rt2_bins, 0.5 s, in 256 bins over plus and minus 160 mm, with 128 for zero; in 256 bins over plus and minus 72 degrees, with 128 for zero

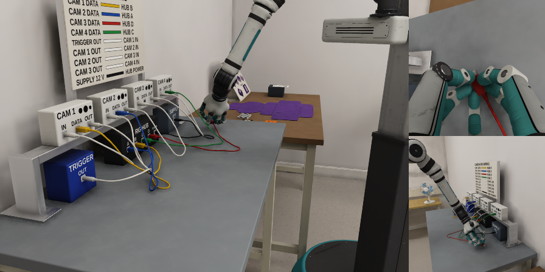R 473 491 43, 64 -13 -76, -74 16 -65, 22, tips 0 -18 144, 14 -5 143, 14 12 144, -15 14 144, -15 -5 143. Base. Camera -789 1200 401, 84 -45 -29, -47 -88 0

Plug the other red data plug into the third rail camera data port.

0 116 122 152 128 126 138 244 128 131 126 124 130 126 126 125 126 130 125 125 132 130 125 128 128 128
